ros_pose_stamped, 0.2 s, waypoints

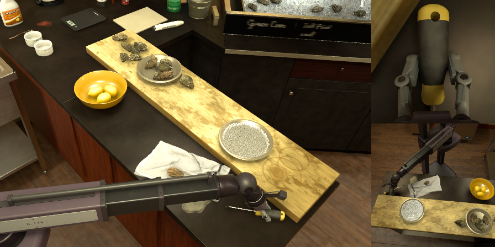R 194 -882 -25, -7 -56 -82, -99 12 0, 32. Camera -454 -525 1093, 69 -3 -72, 2 -100 6
pose: {position: {x: 0.1938, y: -0.8816, z: -0.0247}, orientation: {x: 0.633, y: -0.715, z: 0.196, w: 0.224}}
gripper: {position: 0.0319}

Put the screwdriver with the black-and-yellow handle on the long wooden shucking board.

pose: {position: {x: 0.1934, y: -0.8805, z: -0.0247}, orientation: {x: 0.631, y: -0.717, z: 0.193, w: 0.222}}
gripper: {position: 0.0155}
